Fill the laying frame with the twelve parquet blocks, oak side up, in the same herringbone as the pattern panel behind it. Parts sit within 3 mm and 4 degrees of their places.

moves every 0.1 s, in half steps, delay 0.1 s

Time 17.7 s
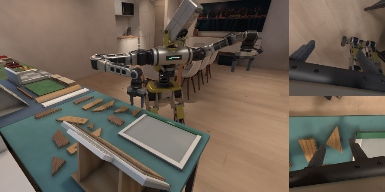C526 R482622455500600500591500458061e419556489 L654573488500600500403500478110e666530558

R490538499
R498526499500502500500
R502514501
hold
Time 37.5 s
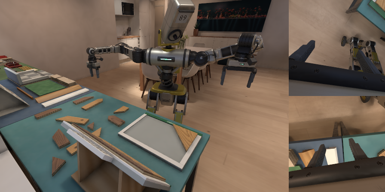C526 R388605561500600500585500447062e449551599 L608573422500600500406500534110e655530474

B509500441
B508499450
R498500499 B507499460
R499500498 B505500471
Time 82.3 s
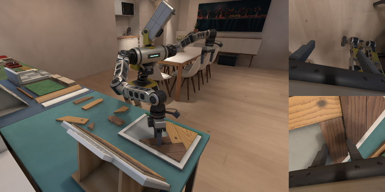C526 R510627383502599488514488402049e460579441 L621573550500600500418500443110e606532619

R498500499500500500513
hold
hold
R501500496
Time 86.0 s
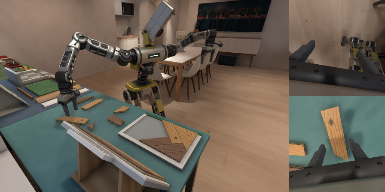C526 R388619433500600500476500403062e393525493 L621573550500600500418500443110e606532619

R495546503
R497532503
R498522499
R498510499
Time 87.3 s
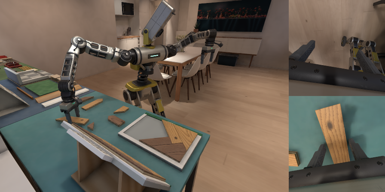C526 R389630433500600500476500403062e393529489 L621573550500600500418500443110e606532619

hold
R499500502500500500482
hold
hold
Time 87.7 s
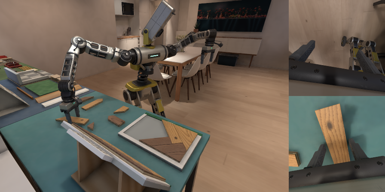C526 R389630433500600500475500403050e393529489 L621573550500600500418500443110e606532619

hold
R500496500
R500478500e498494516
R506454500
R537436496500506500500
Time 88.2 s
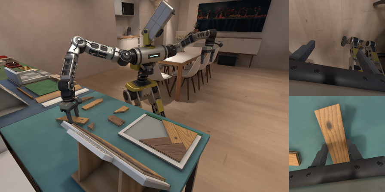C526 R389629433500600500475500403049e393529490 L621573550500600500418500443110e606532619

R574434490502512501500
R606460485502524499500
R626488482503534497500
R633502480505538497500
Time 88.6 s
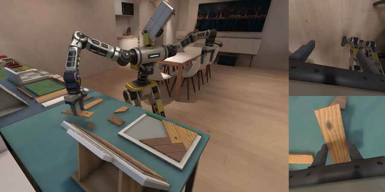C526 R402617431500600501466500406049e395523491 L621573550500600500418500443110e606532619

R629500477505540497500
R629500477503540497500e508540444
R631502477503542497500
R634504476503542497500
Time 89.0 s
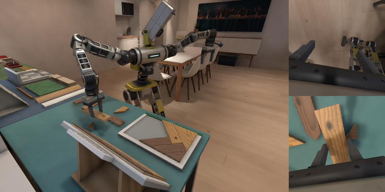C526 R430617427502600504441504419049e398527480 L621573550500600500418500442110e606532619

R634504474503540497500
R623502477501538496500
R611500482500538494500e540670449
R616498481500540494500e569652447
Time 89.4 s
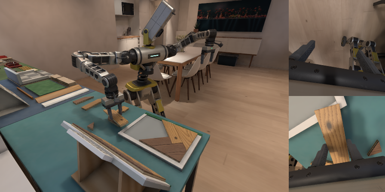C526 R458618422505600505421507439049e401552466 L621573550500600500418500443110e606532620

R627498478501540496500e601624439
R635496478503540497500
R637496479501538496500e618554444
R631500479501534496500e611528453 Le496494501
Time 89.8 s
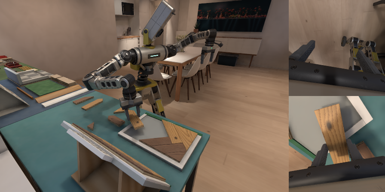C526 R484617417510599504407510465049e420580454 L621573550500600500418500443110e606532619

R621504478499528496500
R597514482499518496500
R566522486499508498500
R536520491
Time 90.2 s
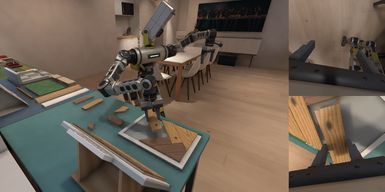C526 R509618413512599502402512485049e442585446 L621573550500600500418500442110e606531619

R514510496
hold
hold
R498514499
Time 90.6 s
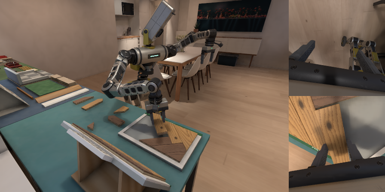C526 R514621412513599501402513486049e446586445 L621573550500600500418500443110e606531619

R500528500500502500500
R500528500
R502518499
R507510496
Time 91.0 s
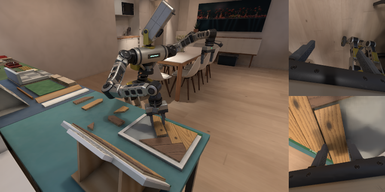C526 R513625412513599501402513487049e446587446 L621573550500600500418500443110e606531620

R512506495
R509500496
hold
hold
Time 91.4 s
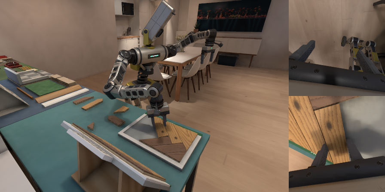C526 R515627411513599501402513487049e448588446 L621573550500600500418500443110e606531620

R500500500500500500515
R500500500500500500513
hold
hold
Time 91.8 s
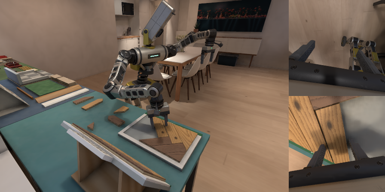C526 R515627411513599501402513487062e448588446 L621573550500600500418500443110e606531620

R502500501
R508502500
R515502500
R512500501
R503494503
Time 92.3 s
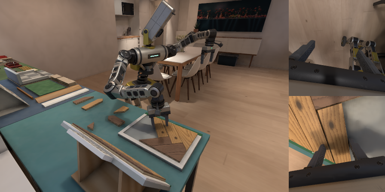C526 R517627411513599501402513487062e449588446 L621573550500600500418500443110e606531620

R486468506
R464442510
R428448525499504502500
R399472540499508504500e391466519
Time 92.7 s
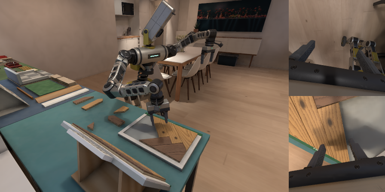C526 R514620412513599501402513487062e446586445 L621573550500600500418500443110e606531620

R384490548501510504500
R382498550503512505500
R384500548503512505500
R385498544501512504500
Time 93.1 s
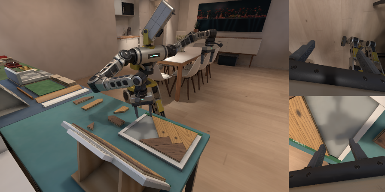C526 R491616421510599500401510494062e422578452 L621573550500600500418500443110e606531620

R387498545501512504500
R391496546503510505500
R391498548503510505500e442338581
R384500548501512504500e466348590
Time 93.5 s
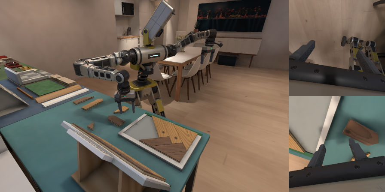C526 R468616431507600499400507502062e401554465 L621573550500600500418500443110e606531620

R380498549501514504500e478372600
R377496550501512504500
R377500550501512504500
R379504546501512504500e500446587
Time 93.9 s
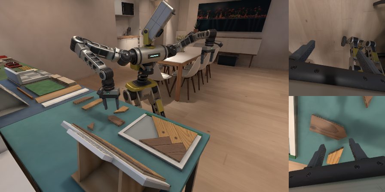C526 R443616441504600499401504511062e396526486 L621573550500600500418500443110e606532620

R385506544503510505500e496470578
R396504543501508504500e499482568
R414504538501506504500e501486556
R432504528
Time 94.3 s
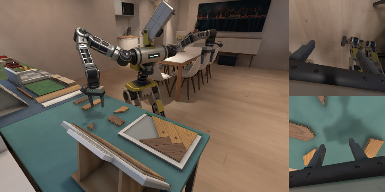C526 R419617451501600499402501518062e395517504 L621573550500600500418500443110e606532619

R456504517
hold
hold
hold
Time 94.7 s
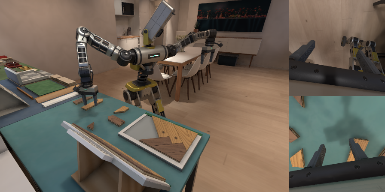C526 R409618455500600500402500520062e395516509 L621573550500600500418500443110e606532619

hold
B501500495
B503500483
B505500467
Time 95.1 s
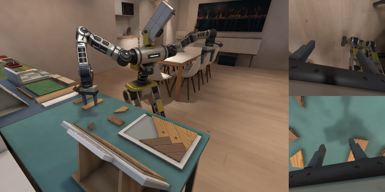C526 R409617456500600500402500520062e395516509 L621573550500600500418500443110e606532619

R498500501 L501500498 B507500453
L499500498 B509499441
L499500498 B510499433
B511499428
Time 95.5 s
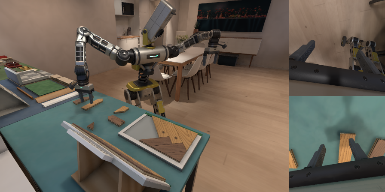C526 R398617466500600500405500532062e392516521 L621573531500600500411500454110e615532602

L501500498 B511500428
B511500431
B509500437
B508499447
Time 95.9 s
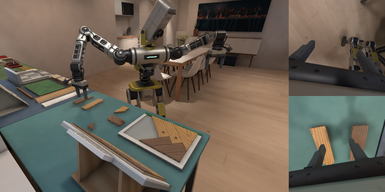C526 R384617484500600500414500552062e390516540 L616573501500600500404500473110e625531572

L499500502 B506499460
B504500475
L501500502
R501498498
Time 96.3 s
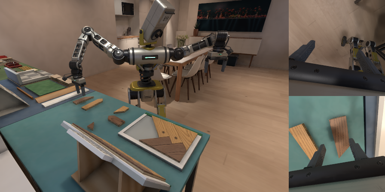C526 R377618497500600500422500562062e390516551 L610573485500600500401500486110e628531553

R501500498
L500500500
hold
hold
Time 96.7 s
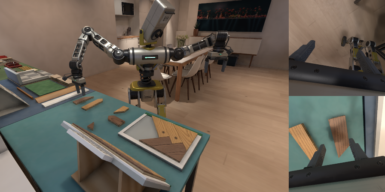C526 R377618497500600500422500562062e390516551 L610573485500600500401500486110e628532554

R499504502
R494522507
R488542511500502500500
R488550511
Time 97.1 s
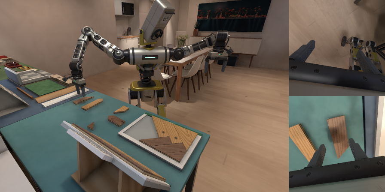C526 R377621498500600500422500562062e389517550 L610573485500600500401500486110e628532554

R491546508500502500500
R495536505
R499524504
R499510502
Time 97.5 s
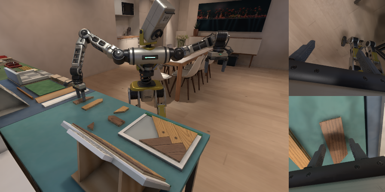C526 R375630499500600500422500563062e386520546 L610573485500600500401500486110e628532554

R500502500
hold
hold
R500500500500500500482
hold
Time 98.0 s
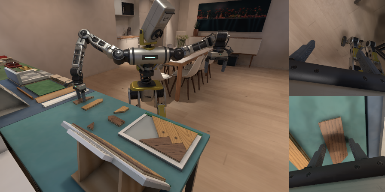C526 R375630499500600500423500563062e385521546 L610573485500600500401500486110e628532554

hold
hold
R500488500
R502468499
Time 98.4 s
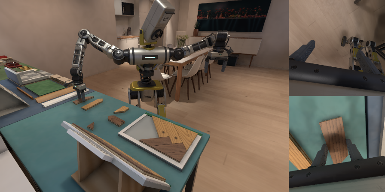C526 R375630499500600500423500563049e385521546 L610573485500600500401500486110e628532554

R519448485500496500500
R544436461500490500500e514482508
R568446438502478501500e499494487
R584472424502460501500e479512459
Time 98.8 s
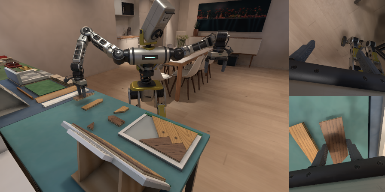C526 R381619494499600500419500559049e388517548 L610573485500600500401500486110e628532554

R592494418502446501500e464530436
R594502417501442502500e455550423
R594502419499440502500
R593498421499440502500
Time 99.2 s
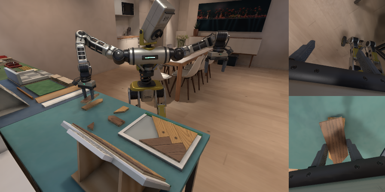C526 R401617477497600501403497524049e382523536 L610573485500600500401500486110e628532554

R593498422499440502500
R592500424499442502500
R590500426499442502500
R586500425498442501500
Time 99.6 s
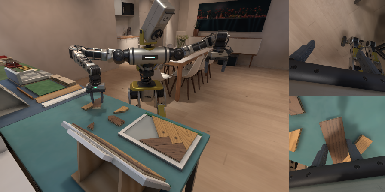C526 R420617460496600500402496480049e375545516 L610573485500600500401500486110e628532554

R585500422498442501500e550644391
R588500419498440501500e569612391
R590500418497440503500e577566391
R591504420497440503500e572526400
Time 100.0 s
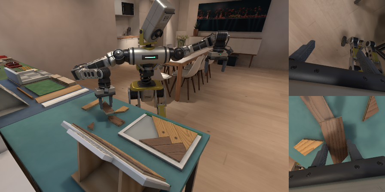C526 R438617443495600496420494441049e384575493 L610573485500600500401500486110e628532554

R590504419498438501500e574506409
R590502418498438501500e577506420
R593500416496440499500
R596502417496440499500
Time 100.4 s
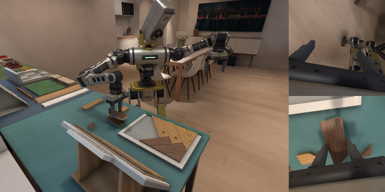C526 R457617426495600493454492412049e400579472 L610573485500600500401500486110e628532553

R598504420496440499500
R599504422496440499500
R597504422494444498500
R591504422496456499500
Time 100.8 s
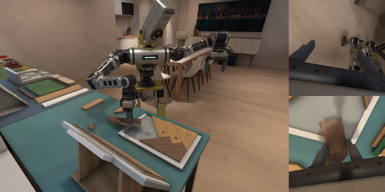C526 R478617409499600490496490401049e420578459 L610573485500600500401500486110e628532553

R580508429496472499500
R563516447497488497500
R540522468499496498500
R517514484
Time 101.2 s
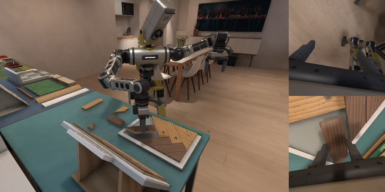C526 R493620396501599489514489402049e440574453 L610573485500600500401500486110e628532553

hold
hold
hold
hold
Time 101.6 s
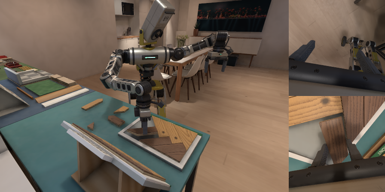C526 R495621395502599489514489402049e444573452 L610573485500600500401500486110e628532553

R502514501
R502526501
R502526499
R505520497
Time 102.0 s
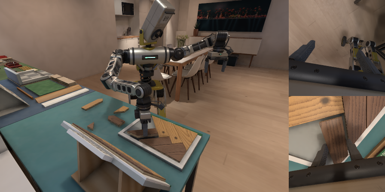C526 R495624395502599489514489402049e444575453 L610573485500600500401500486110e628532553

R510512493
R511506491
R507500491
hold
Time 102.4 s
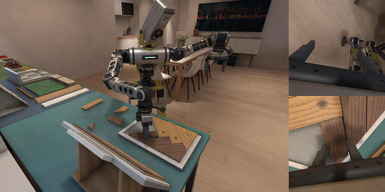C526 R497627393502599489514489402049e447575453 L610573485500600500401500486110e628532553

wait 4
R502498501
hold
hold
R502500501501500498514
R502500501501500498513
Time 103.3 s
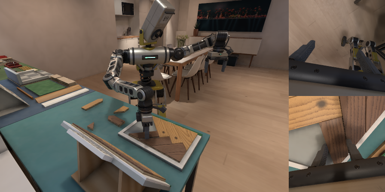C526 R497626393501599489514489402049e447575453 L610573485500600500401500486110e628532553

hold
hold
R499500496
R501500490
